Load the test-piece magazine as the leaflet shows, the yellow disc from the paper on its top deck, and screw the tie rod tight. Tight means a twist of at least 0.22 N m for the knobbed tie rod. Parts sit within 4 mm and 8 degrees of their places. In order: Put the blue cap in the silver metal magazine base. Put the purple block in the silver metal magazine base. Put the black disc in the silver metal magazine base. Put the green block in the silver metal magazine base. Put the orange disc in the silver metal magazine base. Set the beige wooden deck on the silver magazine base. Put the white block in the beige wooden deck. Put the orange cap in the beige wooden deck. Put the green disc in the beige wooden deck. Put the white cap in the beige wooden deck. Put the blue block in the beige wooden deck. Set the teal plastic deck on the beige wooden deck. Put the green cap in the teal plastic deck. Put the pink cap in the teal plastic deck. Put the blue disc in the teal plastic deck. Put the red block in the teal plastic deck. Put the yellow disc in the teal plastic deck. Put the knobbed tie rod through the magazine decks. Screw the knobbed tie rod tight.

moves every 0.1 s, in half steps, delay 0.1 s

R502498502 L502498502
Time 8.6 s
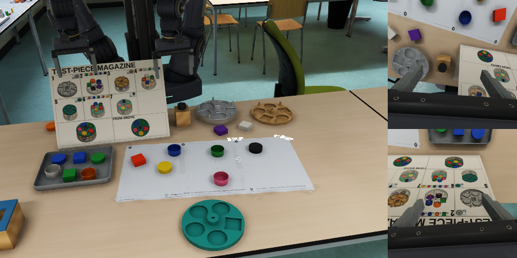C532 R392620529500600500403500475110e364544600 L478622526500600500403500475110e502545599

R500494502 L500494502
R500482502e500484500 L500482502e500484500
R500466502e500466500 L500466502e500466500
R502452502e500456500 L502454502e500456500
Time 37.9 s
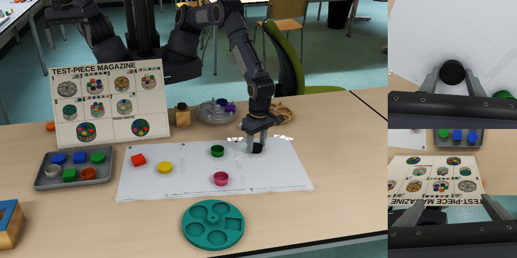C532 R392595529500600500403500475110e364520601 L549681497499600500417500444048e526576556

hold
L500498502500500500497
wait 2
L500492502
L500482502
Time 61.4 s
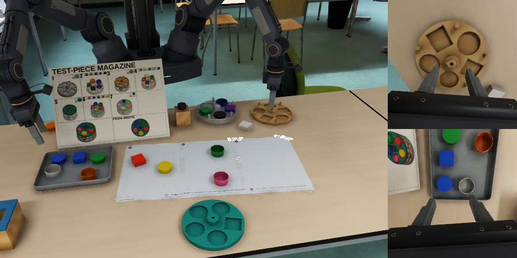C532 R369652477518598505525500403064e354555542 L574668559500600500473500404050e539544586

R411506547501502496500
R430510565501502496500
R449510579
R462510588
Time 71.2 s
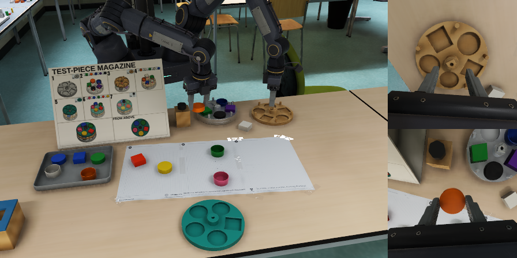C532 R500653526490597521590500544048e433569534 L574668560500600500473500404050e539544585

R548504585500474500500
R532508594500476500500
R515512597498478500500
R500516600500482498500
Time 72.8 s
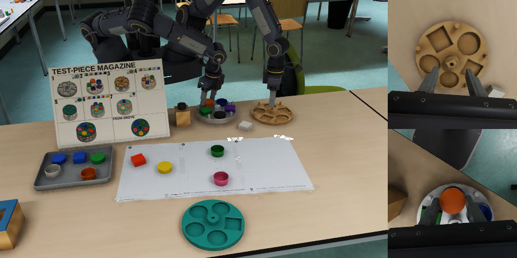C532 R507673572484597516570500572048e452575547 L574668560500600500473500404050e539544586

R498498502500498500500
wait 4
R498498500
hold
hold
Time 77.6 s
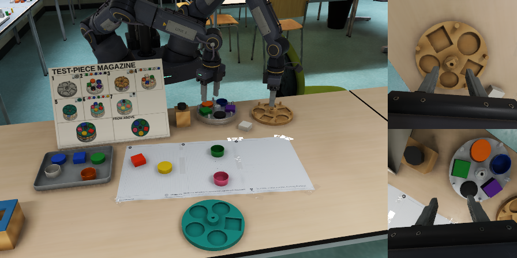C532 R508653540497600504572500570055e438564541 L574668560500600500473500404050e539544586

R438500422495522497500
R429498428496526497504
R423498437498528498500
R418498441500530500500
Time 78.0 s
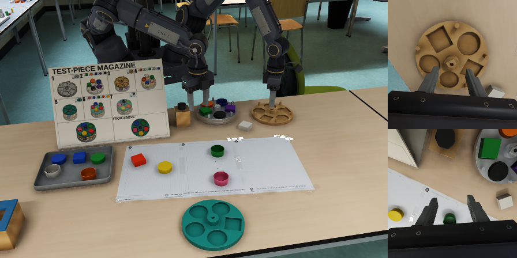C532 R497653522500600501582500557055e427561535 L574668560500600500473500404050e539544586

R419498445500530500500
R418498443500530500500
R417500444500530500500
R418500443500530500500
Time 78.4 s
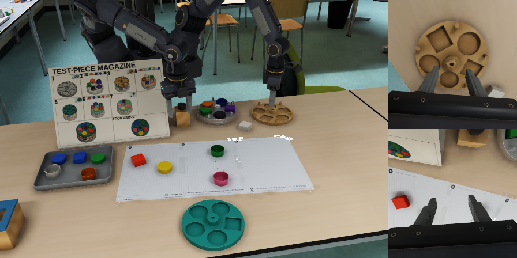C532 R480653509501600500593499538059e414558532 L574668560500600500473500404050e539544586

R424500444500528500500
R426500442500528500500
R424500442500528502500
R420500443500526502500
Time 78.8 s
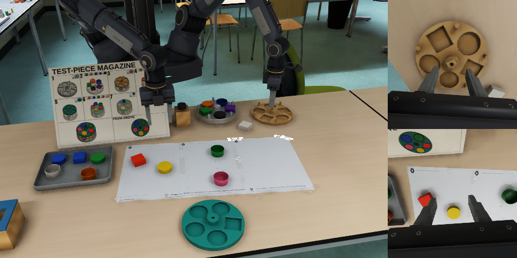C532 R463653496501600500599499517059e403557530 L574668560500600500473500404050e539544586

R417500444500524500500e451510490
R415504446500522500500
R417508448500520500500
R418510451500518500500
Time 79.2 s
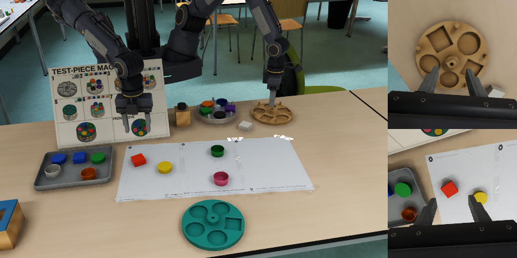C532 R446654484500600501600500498059e393558528 L574668560500600500473500404050e539544586

R420510453498514500500
R415514454498512500500
R413518456500508500500
R413522456500506500500
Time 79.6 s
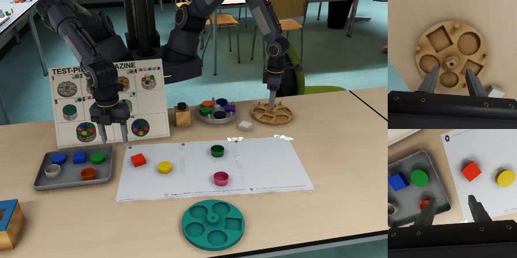C532 R429657473501600500599499487059e384561527 L574668560500600500473500404050e539544586

R416526461500506500500
R425532466500506500500
R449538478
R472542488
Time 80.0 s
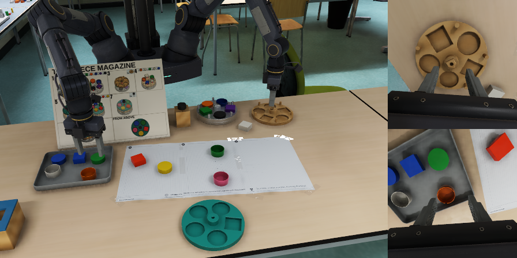C532 R411663464501600501598499482059e378568525 L574668559500600500473500404050e539544586

R488534498
R492522500
hold
hold
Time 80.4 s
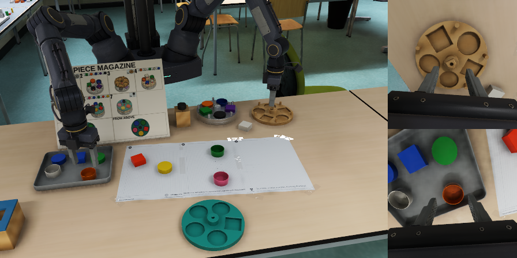C532 R407670462501600501598499482059e377573524 L574668559500600500473500404050e539544586

hold
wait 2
R502498502
hold
hold
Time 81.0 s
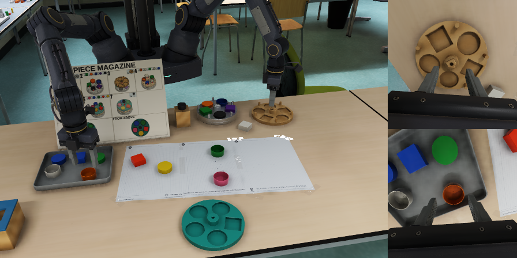C532 R407670462501600501598499482059e377573524 L574668559500600500473500404050e539544586

hold
L500504502500500500503
L502510502
L504522501
L506534501500500500494
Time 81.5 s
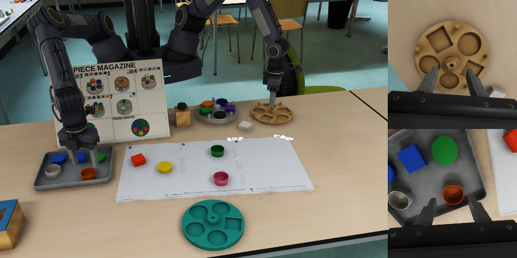C532 R407670462501600501598499482059e377573524 L574670560500600500473500404053e540545585

L506540501
L508536502500500500493
L504526501
L502516502
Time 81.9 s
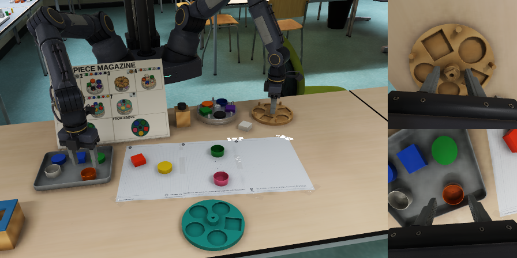C532 R407670462501600501598499482059e377573524 L576678559499600501473500404046e543551582

L500506500
hold
hold
L500498502498500500493
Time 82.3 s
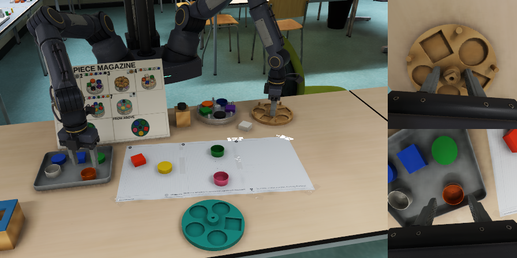C532 R407670462501600501598499482059e377573524 L576680559499600500473500404046e544553582

hold
L500498502500500500500
L498498502500500500504
L498498502500500500493
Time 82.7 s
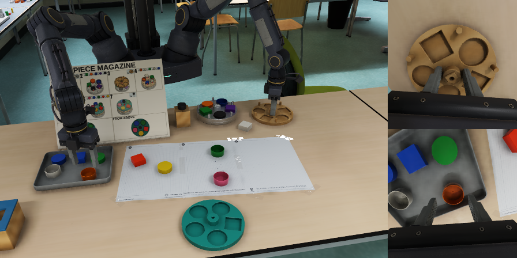C532 R407670462501600501598499482059e377573524 L576680559499600500473500404039e544553582

L500498502
hold
L500500502500500500504
L500500502500500500493
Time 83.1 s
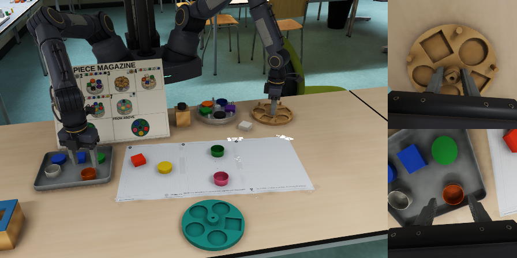C532 R407670462501600501598499482059e377573524 L576679559499600500473500404033e544553582

hold
L500498502500500500493
L498498502500500500504
L498498500500500500504
hold
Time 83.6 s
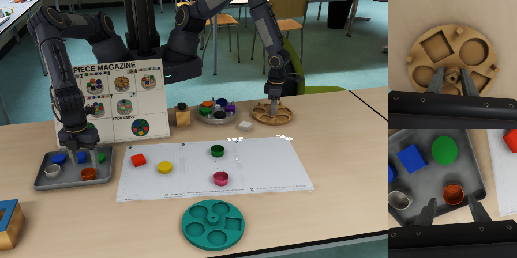C532 R407670462501600501598499482059e377573524 L576680559499600500473500404031e544553582

hold
L500498502
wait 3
L500490502500502500500
L500478502500504500500
L498462502500508500500
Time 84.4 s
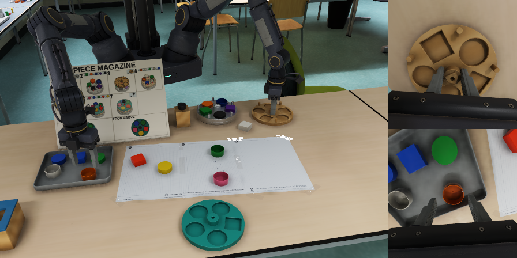C532 R407670462501600501598499482059e377573524 L576679559499600500472500404031e544553582

L498446502500512500500
L496436501500514500500
L489436504500518500500
L479448502500526500500
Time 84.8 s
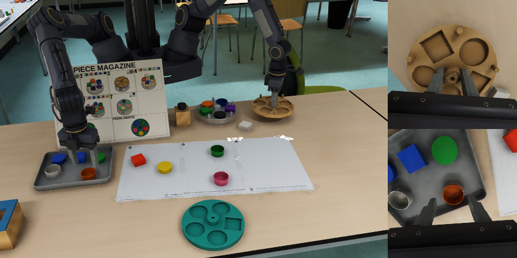C532 R407670462501600501598499482059e377573524 L576669559499600500465500406031e541545586

L469464502500532500500
L461478502500534500500
L458486504500536500500
L454492505500536500500
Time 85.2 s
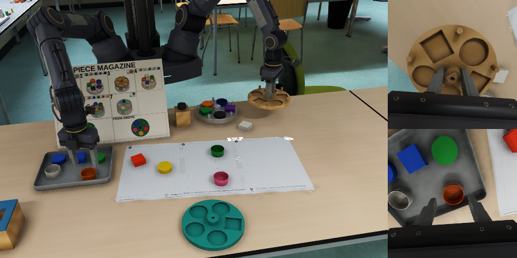C532 R407670462501600501598499482059e377573524 L570661560499600500445500416031e537538591

L450496504500536500500
L446496503500536500500
L448494504500536500500
L452496505500536500500
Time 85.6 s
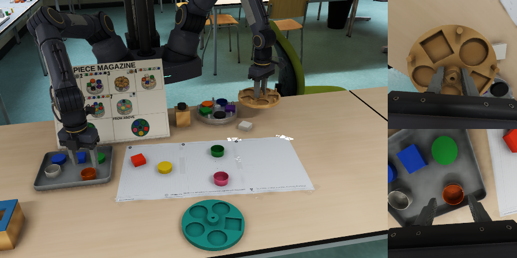C532 R407670462501600501598499482059e377573524 L559660560500600500425500434031e534535593

L452496507500536500500
L452496507500536502500
L452496505500536502500
L454496505500536500500
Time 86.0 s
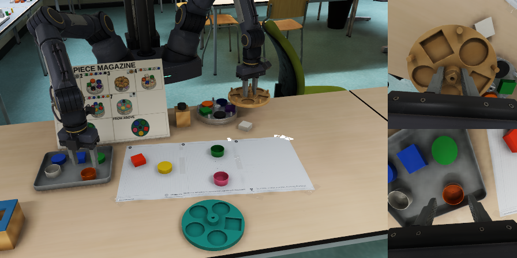C532 R407670462501600501598499482059e377573524 L549660561500600500410500457031e531532594

L452496505500536500500
L452498505500534500500
L453500503500534500500
L453498503500536500500
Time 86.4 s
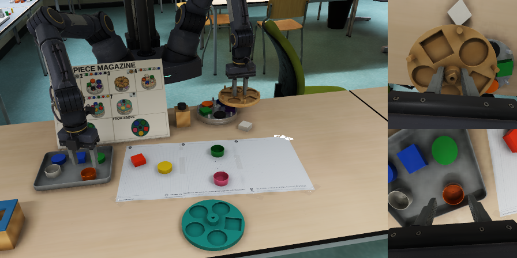C532 R407670462501600501598499482059e377573524 L539659561500600500402500483031e528531595

L454494503500536500500
L452494505500536500500
L450498504500536500500
L452500505500536500500
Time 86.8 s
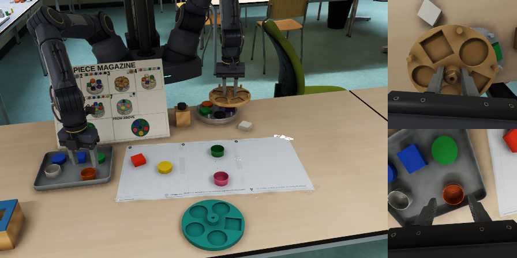C532 R407670462501600501598499482059e377573524 L529659561500600500400500510031e525529594

L454502503500534500500
L461506502500528502500
L469512502500522502500
L482518500500514500500
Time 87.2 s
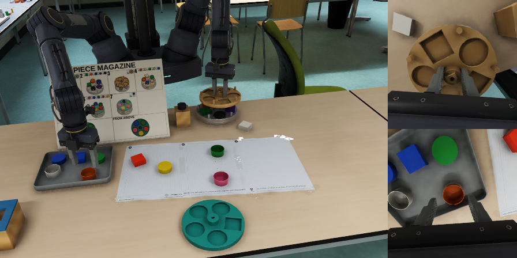C532 R407670462501600501598499482059e377573524 L519660562500600501406500534031e522529592

L493522503500506500500
L500522502
L502516502
L500508500
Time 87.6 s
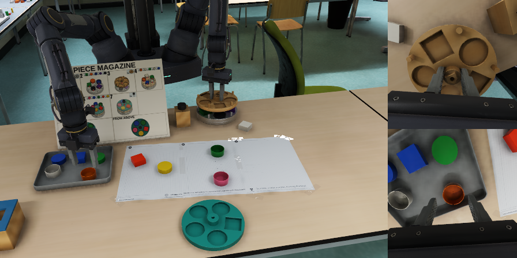C532 R407670462501600501598499482059e377573524 L517665562500600501408499540031e521532586

L500502500
hold
hold
L499500504
L497504504
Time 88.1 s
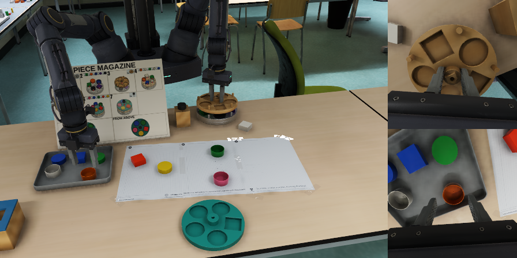C532 R407670462501600501598499482059e377573524 L517666561500600500408499540031e521533585

L497508504
L500508502
L500508502
L500506502
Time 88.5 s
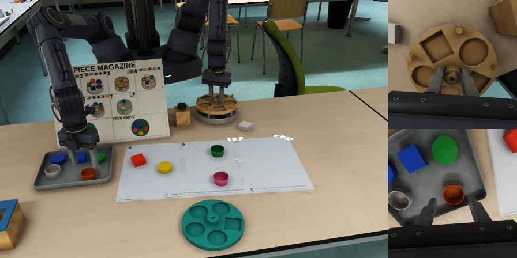C532 R407670462501600501598499482059e377573524 L517668562500600501408499540031e521534583

L498506502
L498504502
hold
hold
L498506502500500500515
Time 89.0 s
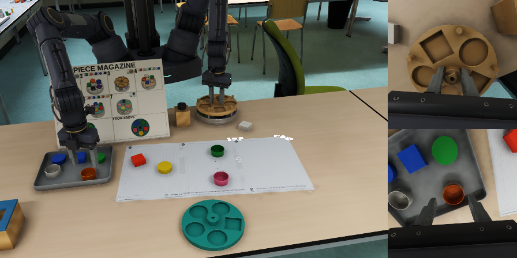C532 R407670462501600501598499482059e377573524 L517669562500600501408500540031e520535582

hold
hold
hold
hold
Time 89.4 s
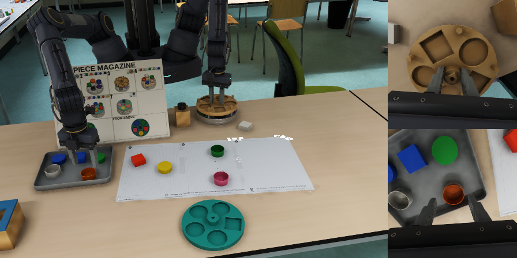C532 R407670462501600501598499482059e377574524 L517669562500600501408500540035e520535582

hold
L502500502
hold
hold
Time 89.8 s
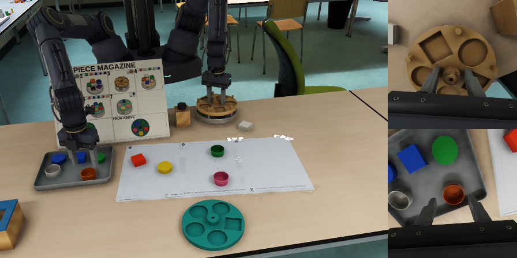C532 R407670462501600501598499482059e377574524 L517669562500600501408500540046e520535581

hold
L500500502500500500503
L500496502500500500503
L500488502500500500503
L500476500500500500497
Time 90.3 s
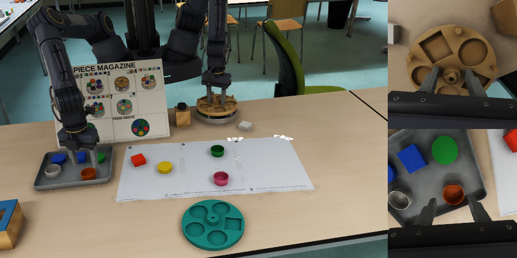C532 R407670462501600501598499482059e377573524 L517668562500600501408500540049e520534582

L500462498
L510456490500502500500
L528458471500506500509
L548472453500510500514
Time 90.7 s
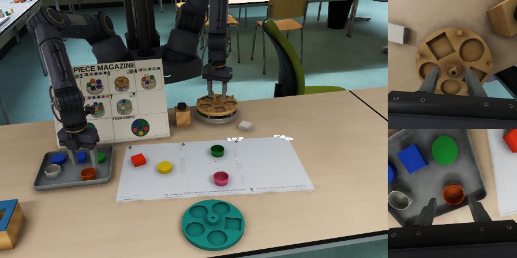C532 R407670462501600501598499482059e377573524 L518661560500600501409500541047e521530589

L561490441500512500504
L563508439500514500507
L566512438500514500500
L563518439500512500496
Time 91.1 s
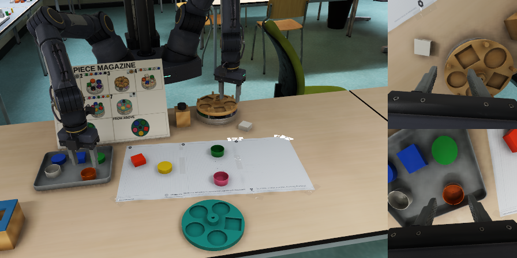C532 R407670462501600501598499482059e377573524 L531659547500600501413500550051e528533590

L552530447498510500500
L539542457498508500500
L528546471
L517538485
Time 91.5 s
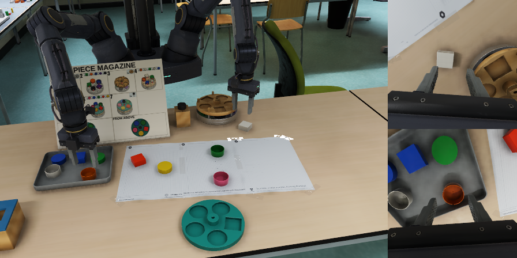C532 R407670462501600501598499482059e377573524 L542667536500600501417499555053e535543583

L510526492
L505514497
hold
hold
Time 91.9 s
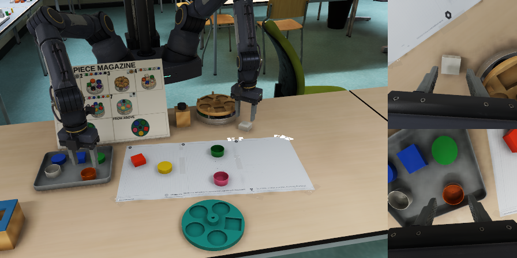C532 R407670462501600501598499482059e377573524 L544672534500600501417499555053e537549579

L500498502
hold
L500502500
L500510500
L500522500500500500503
L502536500
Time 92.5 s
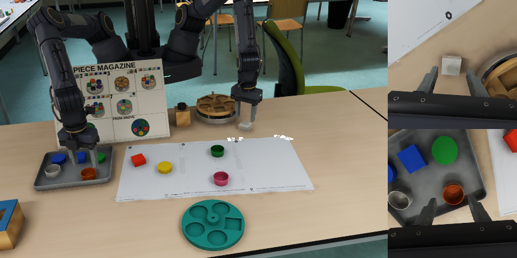C532 R407670462501600501598499482059e377573524 L544673534500600500417500555053e537549578

L504538501
L504528501
L502514502498502500503
L500506502500502500496
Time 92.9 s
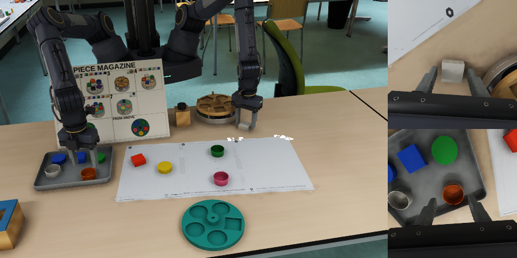C532 R407670462501600501598499482059e377573524 L544680534500600501417499555056e539555575

L500502502500500500500
hold
hold
hold
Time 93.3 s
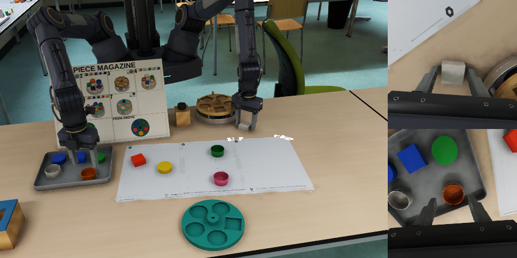C532 R407670462501600501598499482059e377573524 L545681534500600500417500556056e539555574

L500498502500500500497
hold
L500498502500500500497
hold
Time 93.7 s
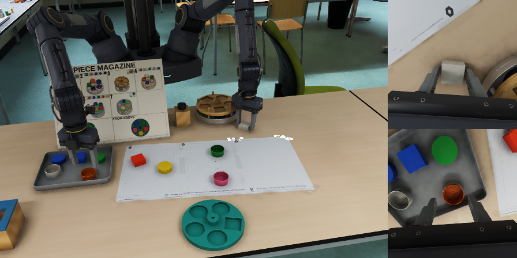C532 R407670462501600501598499482059e377573524 L545681534500600500417500556049e539555574

L500498502500500500497
hold
L500498502500500500497
hold
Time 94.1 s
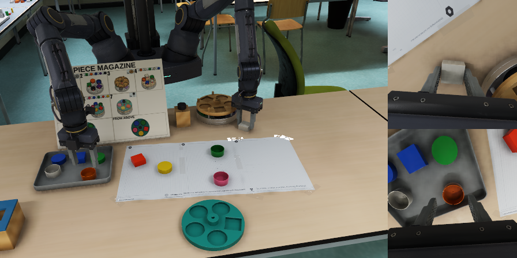C532 R407670462501600501598499482059e377573524 L545681534500600501417500556043e539555574

L500498502500500500497
hold
L500498500498500500497
L500500500498500500497
L500500502500500500497
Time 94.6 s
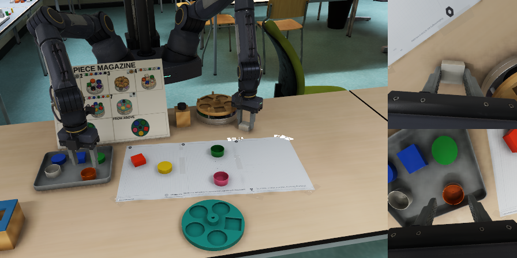C532 R407670462501600501598499482059e377573524 L545681534500600500417500556040e539555574

hold
hold
L498490502500500500497
L497480504
L498462502
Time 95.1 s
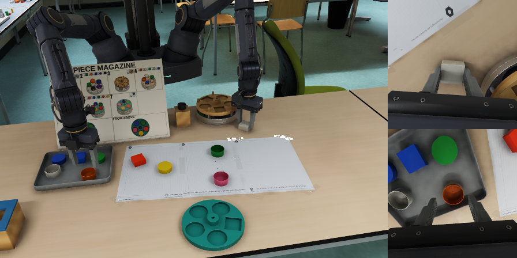C532 R407670462501600501598499482059e377573524 L544680534500600501417500556040e539555575

L498446502
L500426502
L497414504500502500500
L490416510500514500500
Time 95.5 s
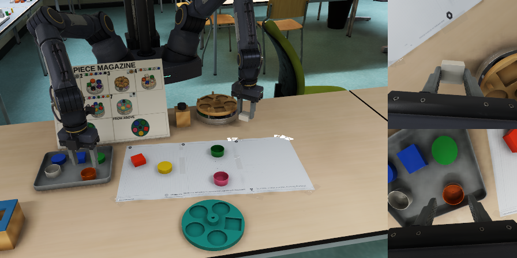C532 R407670462501600501598499482059e377573524 L544670534500600500417500556040e537547580

L482434521500526500500
L478460528500534500500
L476478528500536500500
L476492530502536500500
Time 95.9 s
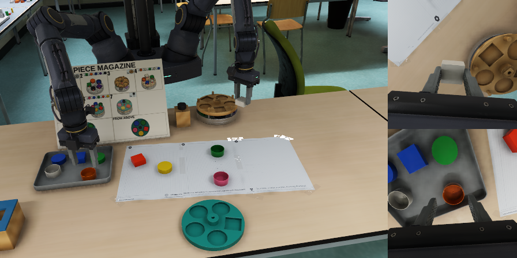C532 R407670462501600501598499482059e377573524 L540655538500600500430500571040e535538590

L474498529500536500500
L474500529500536500500
L474500529500536500500
L474500529500538500500
